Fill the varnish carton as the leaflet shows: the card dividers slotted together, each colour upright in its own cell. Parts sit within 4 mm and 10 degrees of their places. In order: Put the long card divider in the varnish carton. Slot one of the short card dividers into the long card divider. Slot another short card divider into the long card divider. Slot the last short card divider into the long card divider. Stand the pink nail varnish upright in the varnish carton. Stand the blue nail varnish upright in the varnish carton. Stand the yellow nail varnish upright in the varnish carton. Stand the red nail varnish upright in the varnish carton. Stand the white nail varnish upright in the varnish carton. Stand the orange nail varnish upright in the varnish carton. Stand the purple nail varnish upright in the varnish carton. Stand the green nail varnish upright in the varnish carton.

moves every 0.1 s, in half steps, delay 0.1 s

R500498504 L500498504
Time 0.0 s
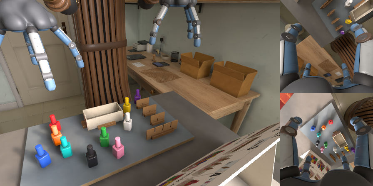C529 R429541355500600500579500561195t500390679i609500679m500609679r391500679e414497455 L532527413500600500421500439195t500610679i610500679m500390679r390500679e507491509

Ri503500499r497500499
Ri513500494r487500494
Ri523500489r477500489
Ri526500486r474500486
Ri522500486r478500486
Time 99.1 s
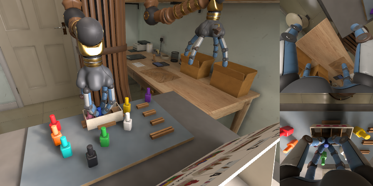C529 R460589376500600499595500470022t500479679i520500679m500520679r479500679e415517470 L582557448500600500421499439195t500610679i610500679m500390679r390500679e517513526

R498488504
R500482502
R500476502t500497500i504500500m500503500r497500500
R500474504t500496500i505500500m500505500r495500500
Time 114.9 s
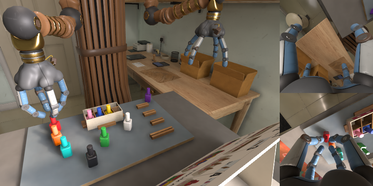C529 R420583364500600500573500432031t500475679i525500679m500525679r475500679e412517468 L582557448500600500421499439195t500610679i610500679m500390679r390500679e517513526

R500516504
R500518504
R500518504
R500516502
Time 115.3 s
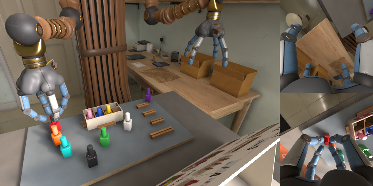C529 R420587364500600500573500432031t500475679i525500679m500525679r475500679e412517468 L582557448500600500421499439195t500610679i610500679m500390679r390500679e517513526

R500510502
R500504502
hold
hold
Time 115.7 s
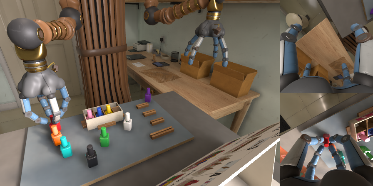C529 R420589364500600500573500432031t500475679i525500679m500525679r475500679e412517468 L582557448500600500421499439195t500610679i610500679m500390679r390500679e517513526

Rt500503500i498500500m500497500r503500500
Rt500505500i495500500m500495500r505500500
Rt500505500m500494500
Rt500505500i495500500m500494500r505500500
Rt500505500i495500500m500494500r505500500
Rt500505500i495500500m500494500r505500500
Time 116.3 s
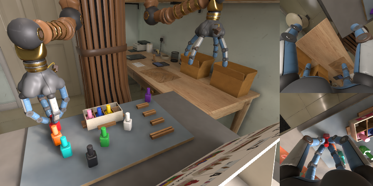C529 R420589364500600500573500432020t500480679i521500679m500520679r479500679e412517468 L582557448500600500421499439195t500610679i610500679m500390679r390500679e517513526

Rt500505500i495500500m500494500r506500500
Rt500501500i495500500m500498499r506500500
Rt500502499i498500499m500496498r502500499
Rt500506496i493500495m500491494r507500495
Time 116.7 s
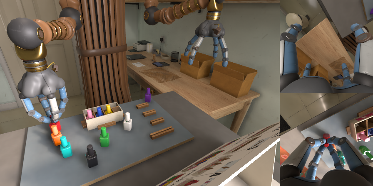C529 R420589364500600500573500432013t500484680i517500680m500516681r484500680e412517468 L582557448500600500421499439195t500610679i610500679m500390679r390500679e517513526

Rt500510494i487500492m500485492r512500492
Rt500511494i485500491m500483490r515500491
hold
hold
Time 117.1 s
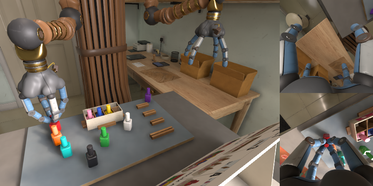C529 R420589364500600500573500432011t500485679i516500678m500515679r485500679e412517468 L582557448500600500421499439195t500610679i610500679m500390679r390500679e517513526

R500494502m500484491
R500488502
R500476502
R500468502
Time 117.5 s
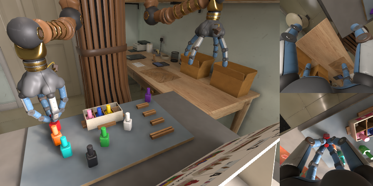C529 R420588364500600500573500432011t500485679i515500678m500515679r485500679e412517468 L582557448500600500421499439195t500610679i610500679m500390679r390500679e517513526

R498458502
R498448504
R500442502
R502440502500496500500
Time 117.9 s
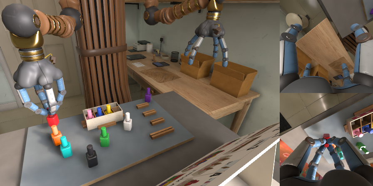C529 R420580364500600499573500432011t500485679i515500678m500515679r485500679e412517468 L582557448500600500421499439195t500610679i610500679m500390679r390500679e517513526

R512444507502492500500
R525452512502490500500
R539470514500488500500
R549488519500486500500
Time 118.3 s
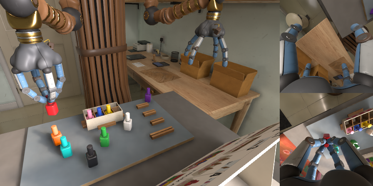C529 R423568365500600500577500436011t500485679i515500678m500515679r485500679e412517467 L582557448500600500421500439195t500610679i610500679m500390679r390500679e517513526

R555496523500486500500
R555498523500486500500
R555500523502486500500
R555500521502486500500
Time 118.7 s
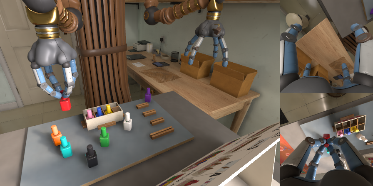C529 R434566369500600499583500444010t500485679i515500678m500515679r485500679e413517470 L582557448500600500421499439195t500610679i610500679m500390679r390500679e517513526

R555498519500486500500
R555498521500486498500
R553498521500486498500
R555498521500486500500
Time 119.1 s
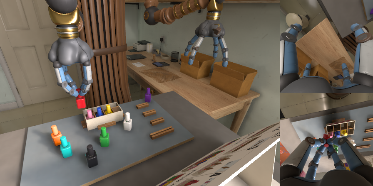C529 R447567373499600500589500454010t500485679i515500678m500515679r485500679e414517470 L582557448500600500421499439195t500610679i610500679m500390679r390500679e517513526

R555498521500486500500
R553498523500488498500
R553498525500490498500
R555498525500490500500
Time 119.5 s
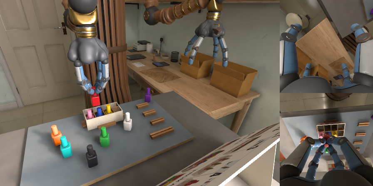C529 R459566377500600500593500463010t500485679i515500678m500515679r485500679e415517470 L582557448500600500421499439195t500610679i610500679m500390679r390500679e517513526

R555498523500490500500
R553502523500492498500
R545510519
R535520512
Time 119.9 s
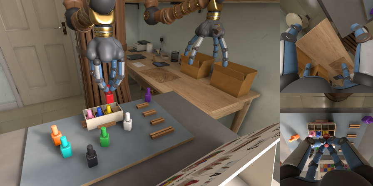C529 R471567382500600500595500470010t500485679i515500678m500515679r485500679e417517470 L582557448500600500421499439195t500610679i610500679m500390679r390500679e517513526

R522526507
R508530504
R500524504
R498512502
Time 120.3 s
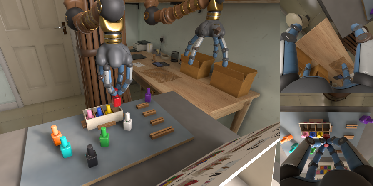C529 R476573384500600500595500470010t500485679i515500678m500515679r485500679e418517470 L582557448500600500421499439195t500610679i610500679m500390679r390500679e517513526

R498504502
hold
hold
hold
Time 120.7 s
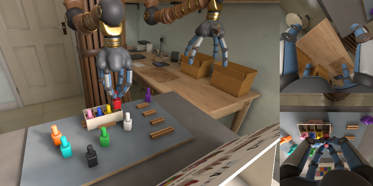C529 R476575384500600500595500470010t500485679i515500678m500515679r485500679e417517470 L582557448500600500421499439195t500610679i610500679m500390679r390500679e517513526

hold
R498500500500502500500
R498502500
R500504502
R500504504
R500504504
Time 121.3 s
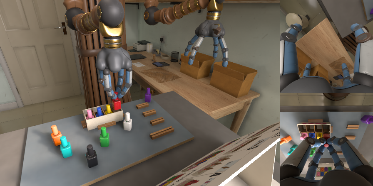C529 R476576384500600500595500469010t500485679i515500678m500515679r485500679e417517470 L582557448500600500421499439195t500610679i610500679m500390679r390500679e517513526

R498504502
R498504502
R498506502
R500508504
